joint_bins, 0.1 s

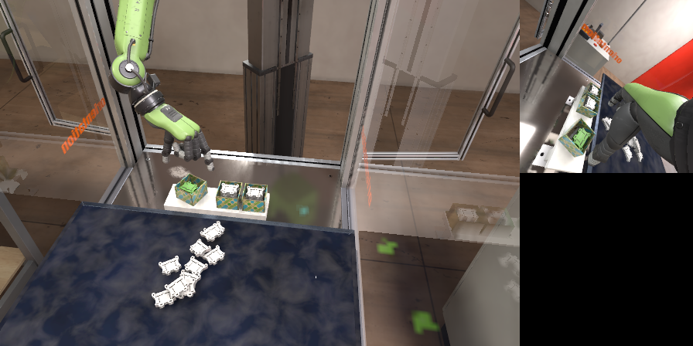R joints -50 87 59 46 57, 329 -630 205, 17 -9 -98, 84 54 9, 68, tips 15 -9 124, 16 104 124, 6 43 74, -10 40 66. Torso joints 908. Camera 947 -898 758, -59 45 -67, 60 80 0

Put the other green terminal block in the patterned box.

129 132 118 149 133 190 128 128 128 128 128 128 128 128 128 128 128 128 124
